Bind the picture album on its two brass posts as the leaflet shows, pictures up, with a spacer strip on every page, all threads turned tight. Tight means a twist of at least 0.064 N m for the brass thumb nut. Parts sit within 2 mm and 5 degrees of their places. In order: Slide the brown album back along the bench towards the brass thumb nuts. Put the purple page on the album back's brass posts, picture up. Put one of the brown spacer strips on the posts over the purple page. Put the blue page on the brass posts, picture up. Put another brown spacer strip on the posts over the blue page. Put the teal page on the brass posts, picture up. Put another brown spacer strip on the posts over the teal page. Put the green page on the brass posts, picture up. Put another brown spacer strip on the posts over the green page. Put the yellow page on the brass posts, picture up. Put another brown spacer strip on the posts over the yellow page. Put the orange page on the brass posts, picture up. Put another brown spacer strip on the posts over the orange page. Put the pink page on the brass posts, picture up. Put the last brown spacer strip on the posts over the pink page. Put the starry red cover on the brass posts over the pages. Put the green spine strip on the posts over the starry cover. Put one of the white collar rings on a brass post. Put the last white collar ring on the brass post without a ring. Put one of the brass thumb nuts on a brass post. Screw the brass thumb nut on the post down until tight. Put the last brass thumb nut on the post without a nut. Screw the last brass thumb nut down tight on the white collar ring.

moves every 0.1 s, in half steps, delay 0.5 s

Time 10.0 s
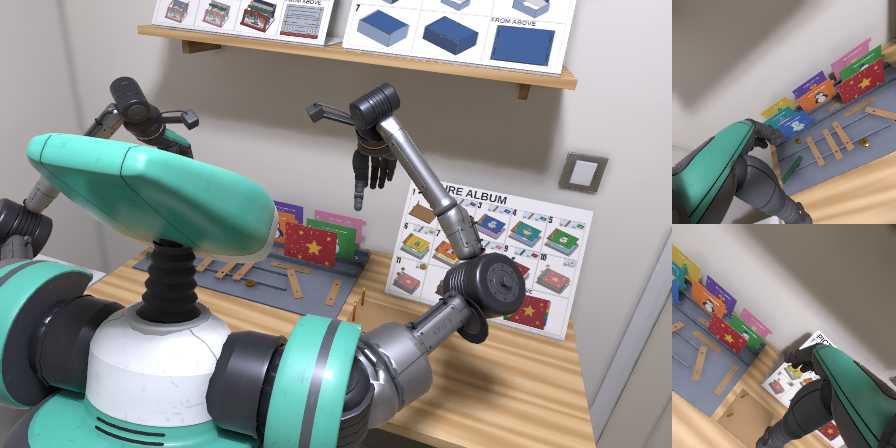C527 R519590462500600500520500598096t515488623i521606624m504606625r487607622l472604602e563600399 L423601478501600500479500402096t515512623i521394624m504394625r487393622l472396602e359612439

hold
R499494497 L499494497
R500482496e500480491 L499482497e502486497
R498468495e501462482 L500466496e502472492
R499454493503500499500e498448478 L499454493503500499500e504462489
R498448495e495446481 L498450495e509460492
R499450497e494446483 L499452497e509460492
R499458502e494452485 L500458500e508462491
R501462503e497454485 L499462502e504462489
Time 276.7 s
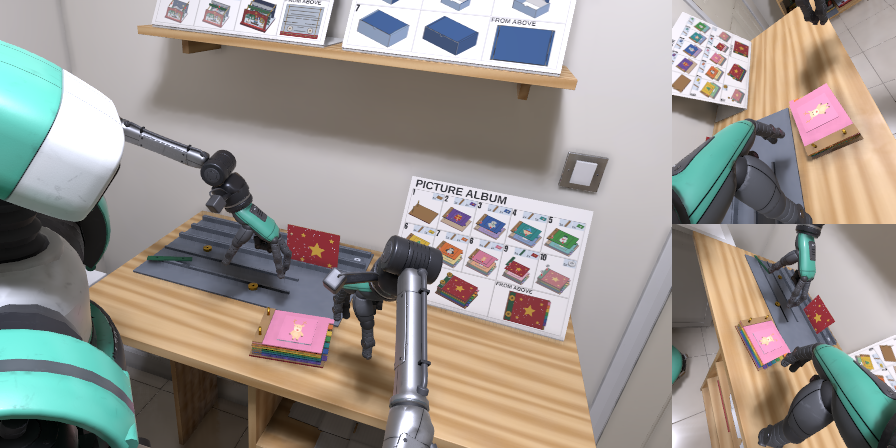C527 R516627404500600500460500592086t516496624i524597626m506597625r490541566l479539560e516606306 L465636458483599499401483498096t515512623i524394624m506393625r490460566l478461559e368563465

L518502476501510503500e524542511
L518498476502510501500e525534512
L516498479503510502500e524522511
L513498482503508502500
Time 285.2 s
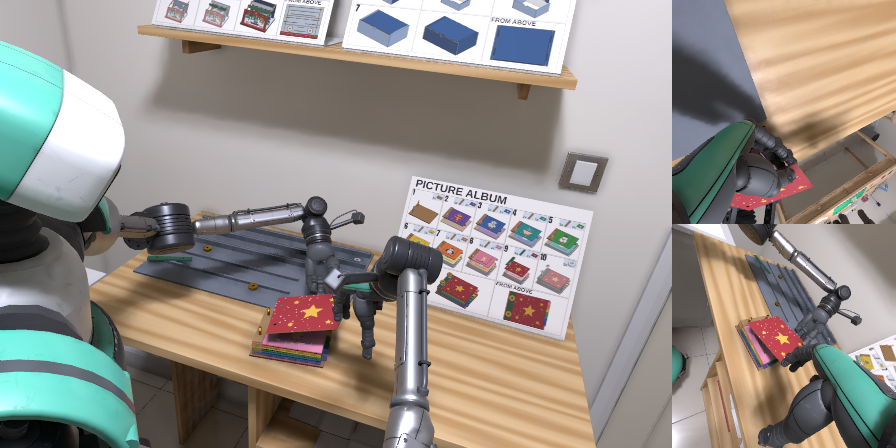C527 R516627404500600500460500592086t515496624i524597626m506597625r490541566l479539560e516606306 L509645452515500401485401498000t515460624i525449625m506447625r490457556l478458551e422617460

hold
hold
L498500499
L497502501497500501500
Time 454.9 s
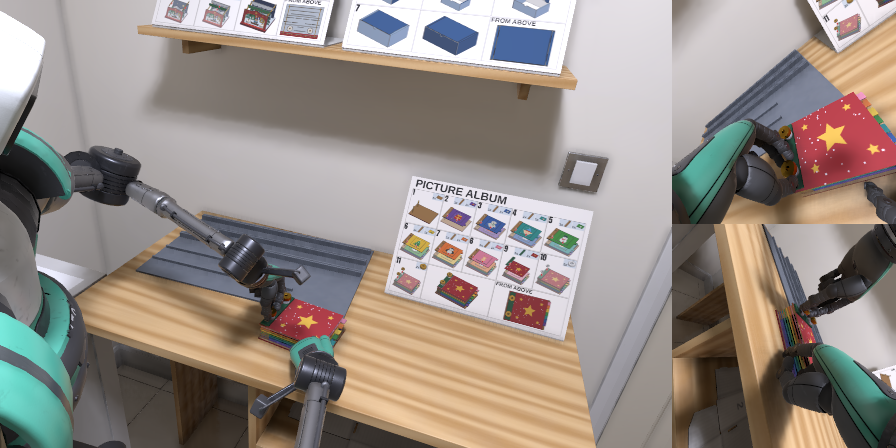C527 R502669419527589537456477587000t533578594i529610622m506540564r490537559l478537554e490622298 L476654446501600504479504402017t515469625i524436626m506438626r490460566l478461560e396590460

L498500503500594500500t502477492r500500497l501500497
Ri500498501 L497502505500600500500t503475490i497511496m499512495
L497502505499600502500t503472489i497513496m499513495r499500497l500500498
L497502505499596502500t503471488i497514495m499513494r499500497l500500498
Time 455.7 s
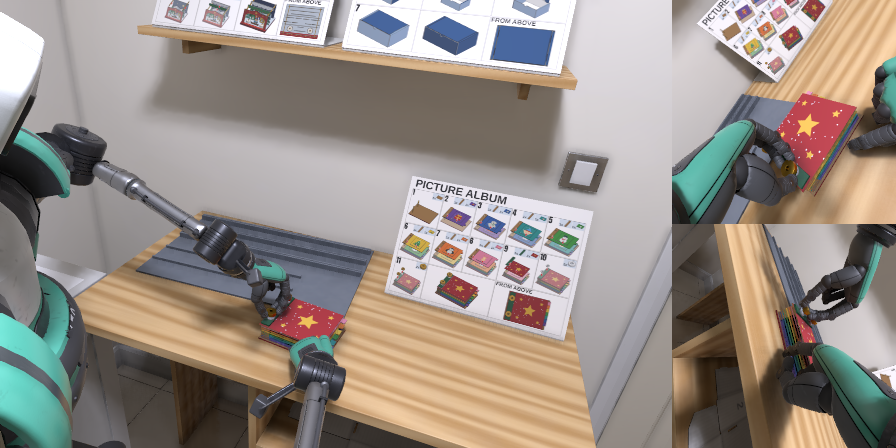C527 R502669419527589537456477587000t533578594i529610621m506540564r490537559l478537554e490622299 L476654446502600502418503443014t516467624i524438625m506439625r491460560l480461555e381582461

L500504504499562502500t500476490r500499499l500499499
L500502504499562502500t500476491i497513495m499511495
L500504504499566502500t500477491m499511495r500498499l500499499
Ri499499501 L501504503499578502500e549512507
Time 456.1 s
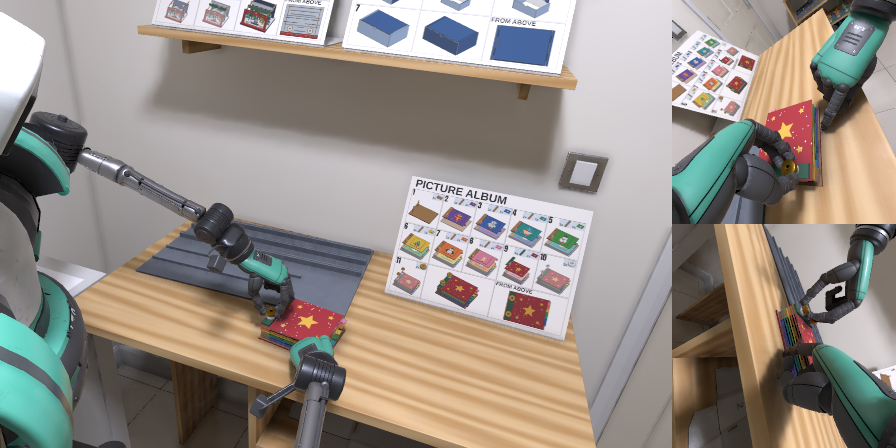C527 R502669419527589537456477587000t533578594i529610621m506540564r490537559l478537554e490622299 L476654446503600500400503499013t517467624i525438626m506440625r490460558l479460552e373576461

L503502502497590501500
L503502502497596501500
L503502499499600502500t500476490i497514495m500512495
Ri501500499 L503500499501602503500
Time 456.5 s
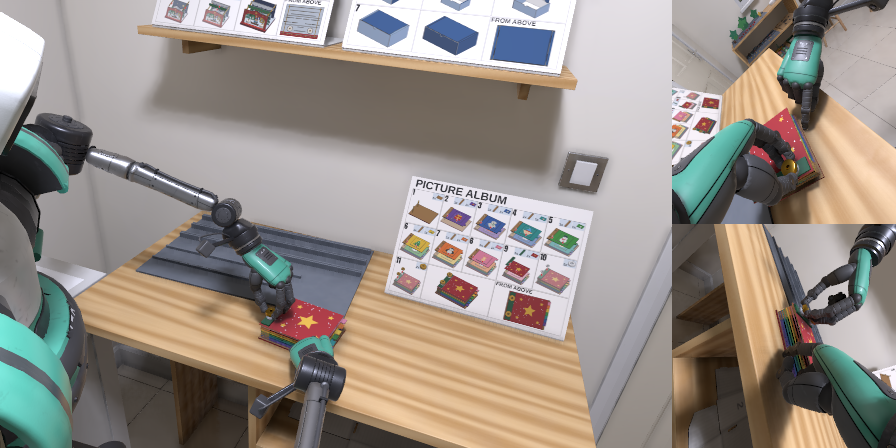C527 R502669419527589537456477587000t533578594i529610621m506540564r490537559l478537554e490622299 L476654446503600499410503543013t517467624i525438626m506439625r490459556l478459551e375577461

L503500499499592502500e592514488
Ri500499500 L503500499499556502500
hold
Lt499479492i497512496m500510495
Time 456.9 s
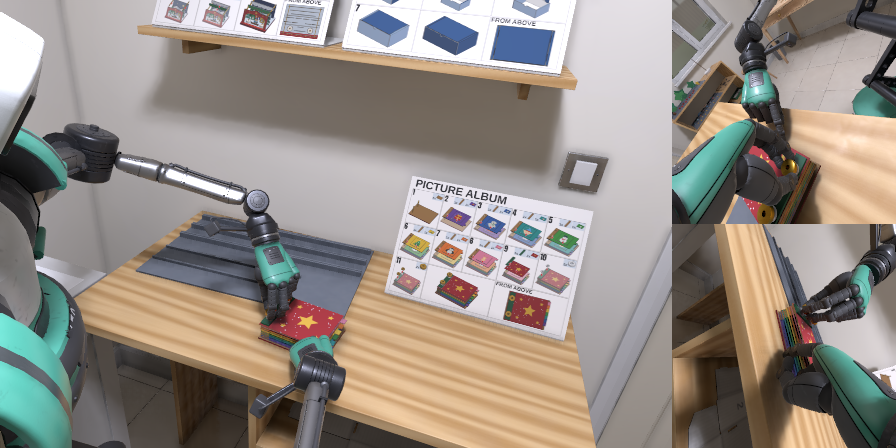C527 R502669419527589537456477587000t533578594i528610622m506540564r490537559l478537554e490622299 L476654446502600497455504589013t516467624i525438625m506439625r490457556l478458551e387581462

Lt499482494i497511497m500509496
L500500500500508500500t499483494i497510497
Ri501499500 L501500498500538500500
L503500499501558503500
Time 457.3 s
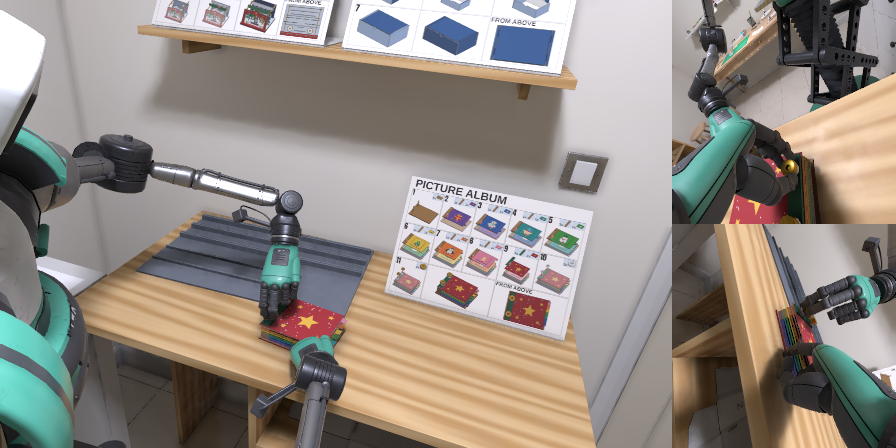C527 R502669419527589537456477587000t533578594i529610621m506540564r490537559l478537554e489622299 L477654446500600496506504600013t516467624i525438625m506439625r490457556l478458551e403584460

L503500499501542503500t500481493i498511496
Lt501478492i498513496m500511495
Ri500498501 Lt501480493i498512496m500510496
Lt500481493i498511496
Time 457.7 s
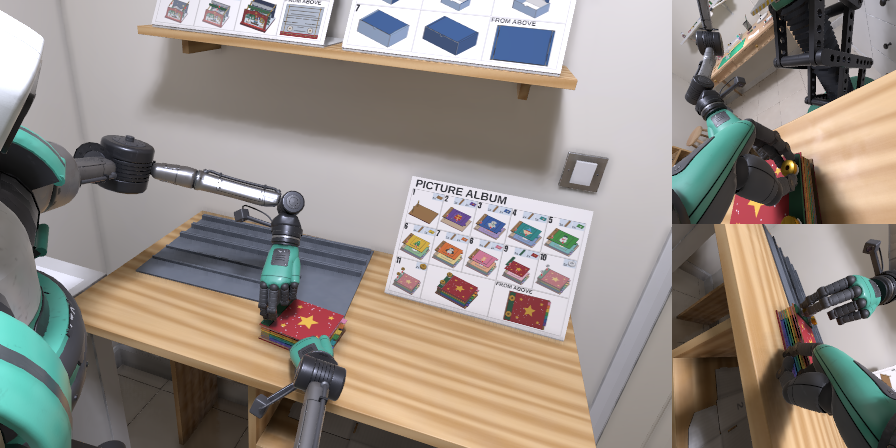C527 R502669419527589537456477587000t533578594i528610621m506540564r490537559l478537554e489622299 L477654446500600496511504599014t515467624i524438626m506439625r490457556l478458551e404584460

hold
Lt501481494
L500498500500502500500
L500498500500524500500
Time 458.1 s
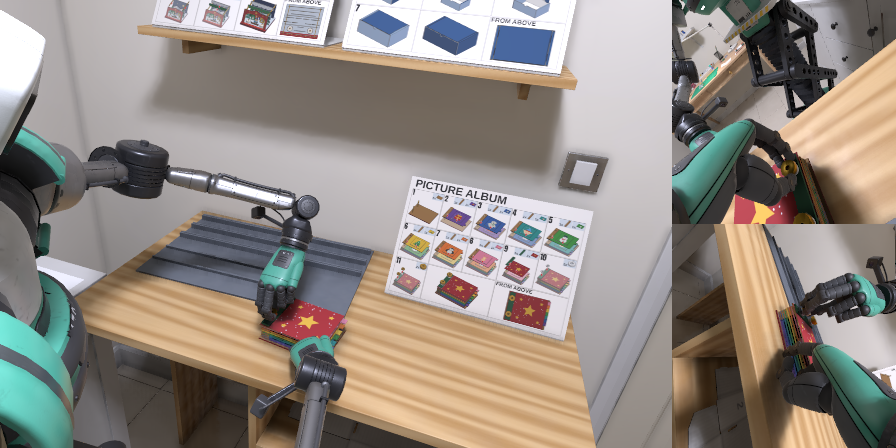C527 R502669419527589537456477587000t533578594i529610621m506540564r490537559l478537554e489622299 L477654446499600497535504594014t515467624i525438626m506439625r490457556l478458551e412585458

Ri500499501 L500498500500554500500
L501498498500550500500
L503498499500524500500t502479493
Ri500499500 Lt502481494i497510497m499509496
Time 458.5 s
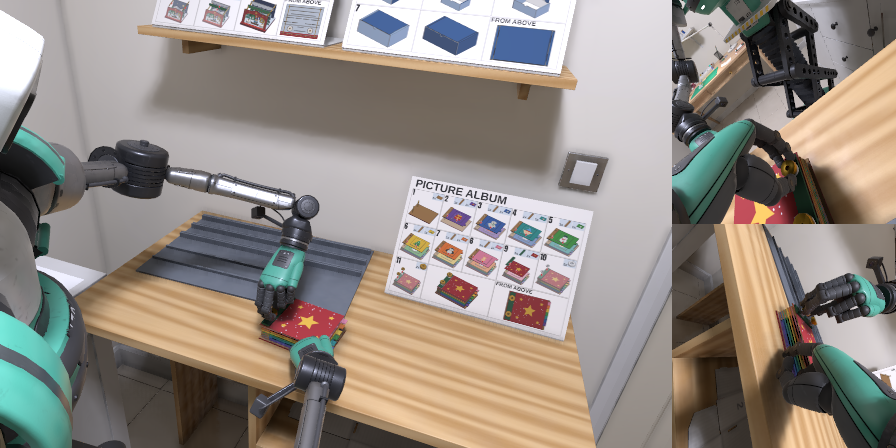C527 R502669419527589537456477587000t533578594i529610621m506540564r490537559l478537554e489622299 L477654446499600497535504594014t514467624i525438625m506439625r490457556l478458551e412585458

Ri501500500 Lt502482494
hold
Ri500499500
Ri500499500
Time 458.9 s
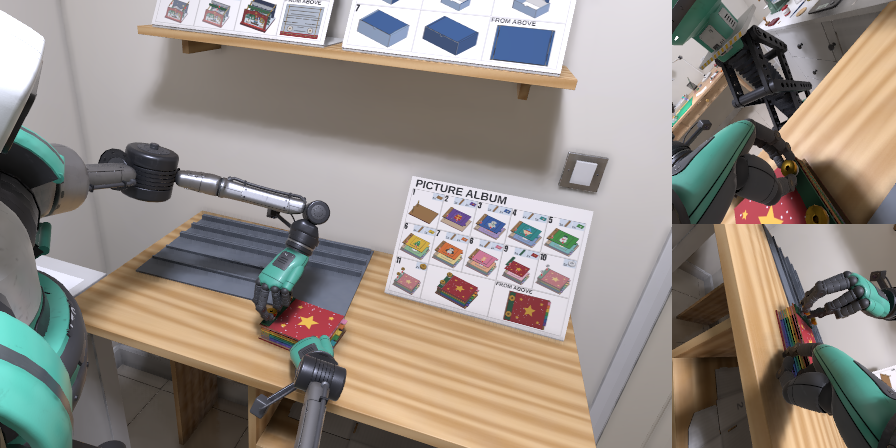C527 R502669419527589537456477587000t533578594i529610622m506540564r490537559l478537554e489622299 L477654446498600497560504580014t514467624i525438625m506439625r490457556l478458551e417585456

L499498497
hold
hold
hold
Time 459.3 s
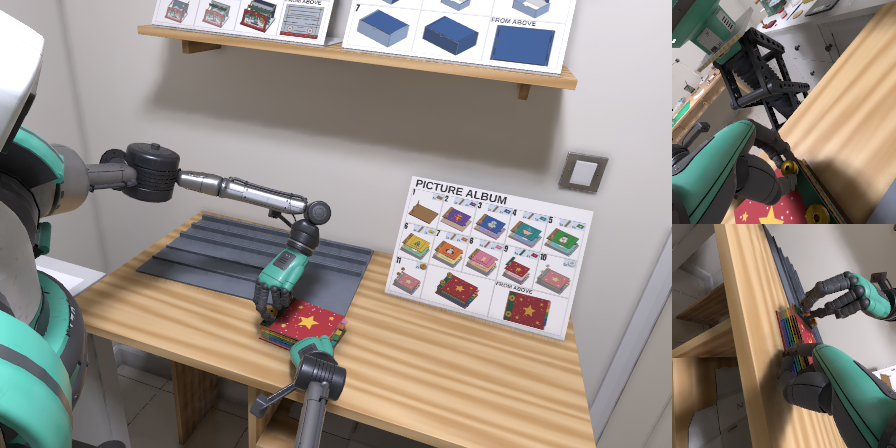C527 R502669419527589537456477587000t533578594i529610622m506540564r490537559l478537554e489622299 L477654446498600497561503579014t515467624i524438626m505439625r490457556l478458551e418585456

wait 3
L500498500502534501500e522490494
L501496498502562501500
L501496498499546502500
Lt501479492i498512496m500510496
L500498500500502500500t501481493i498511496m501509496
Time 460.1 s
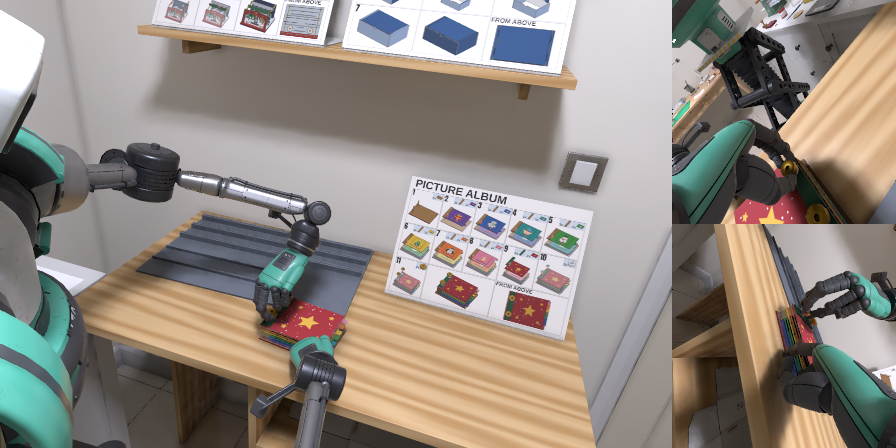C527 R502669419527589537456477587000t533578594i529610621m506540564r490537559l478537554e489622299 L477654446498600497561503579014t515467624i524438626m505439625r490457556l478458551e418585456

Lt500483494i498510497m501508497
hold
hold
Ri500499500 L500498500500478500500
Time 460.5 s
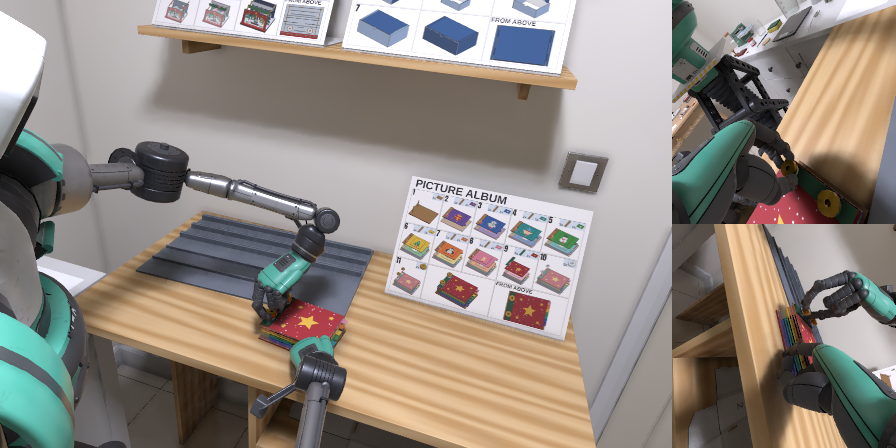C527 R502669419527589537456477587000t533578594i529610621m506540564r490537559l478537554e490622298 L477654446497600497581504558014t515467624i524438626m505439625r490457556l478458551e422584454

L500498500500458500500t500487496i498508497m500507497
L499498502500468500500t501496499i499503499m500502499
Lt501500500i500499500m500499500
Ri500498501 Lt501501500i500498500m500499500
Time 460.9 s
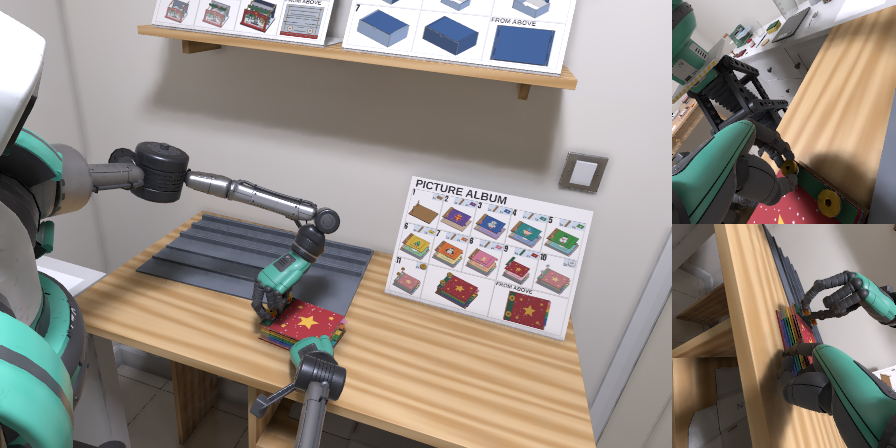C527 R502669419527589537456477587000t533578594i529610621m506540564r490537559l478537554e490622298 L477654446497600498581504558014t515468624i524438626m506439626r490457556l478458551e423584454

Lt501501500i500498500m500498500
Ri500499501 L498498499500498500500t500502500i500498500m500498500
Lt500505500i500495500m500494500r500501501l500501501
Lt500507500i499495500m500494500r500503503
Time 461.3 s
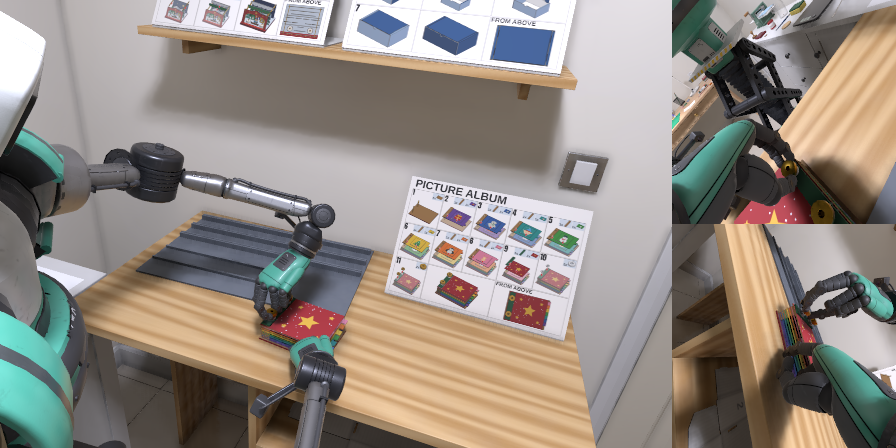C527 R502669419527589537456477587000t533578594i529610621m506540564r490537559l478537554e490622299 L477654446497600497568504573016t514469625i524437626m506438626r490457556l478458551e420585455

Lt500505500r500502506l500501504
Lt500502500
Lr500500503l501501506
L501500503t500492500i500507500m500507500r500500505l501501505
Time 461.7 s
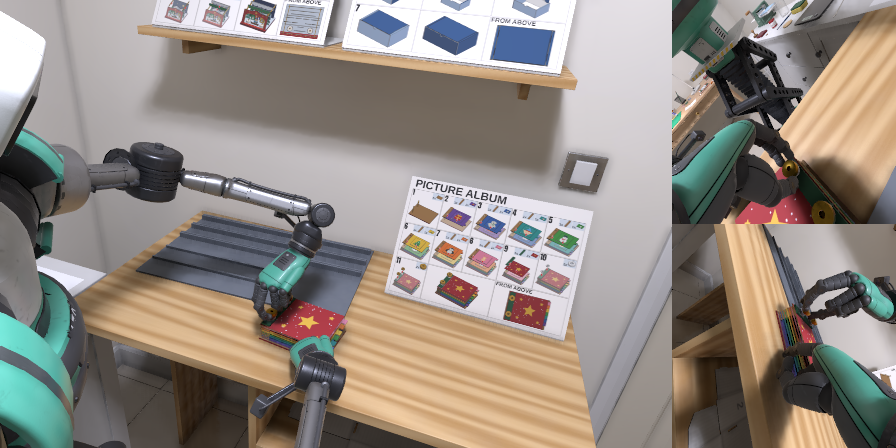C527 R502669419527589537456477587000t533578594i529610621m506540564r490537559l478537554e490622299 L477654446497600497567504574021t515471625i525434626m506435626r490457556l478458551e420585455

L502500504t500487500i500513500m500513500l501501504
L503498502500502500500t501491498i500505499m500505498r500500502l500500501
Ri500499500 Lt502482494i499509497m499508496r500499498l500500498
Lt503476490i498512495m499511493r500500497l501500497
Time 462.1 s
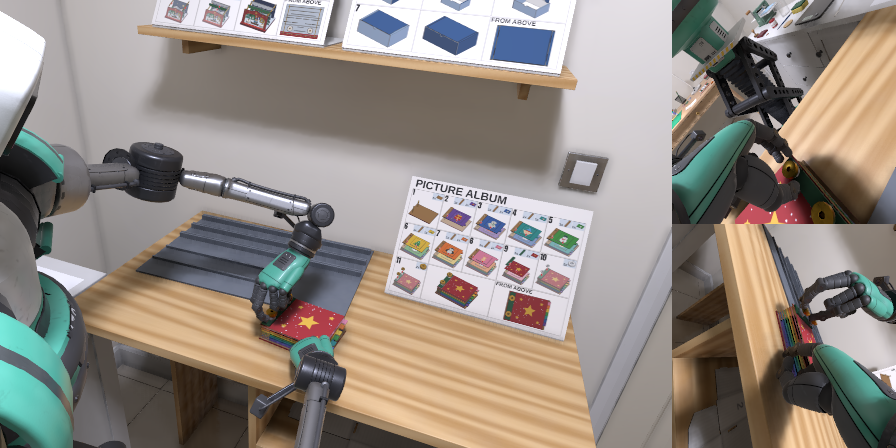C527 R502669419527589537456477587000t533578594i529610622m506540564r490537559l478537554e490622298 L477654446497600497567504574031t515477625i524430626m506430626r490460562l478460555e419585455

Lt503473489i497515495m499513494r500500497
L500498500t503473488i497515494m500514493r500500497l501499498
Lt503472488i497517494m500515494r500500497l500500498
Ri501499500 Lr500500497l500500498
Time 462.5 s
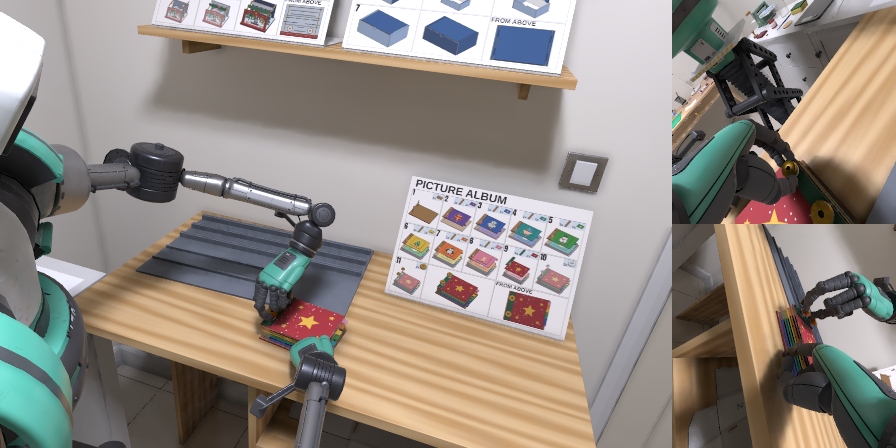C527 R502669419527589537456477587000t533578594i529610622m506540564r490537559l478537554e490622298 L477654446497600497568504573017t515469624i524436626m506437626r490460566l479461559e420585455

Lr499500497l500500498
hold
Li497516494r500499498l500499498
hold
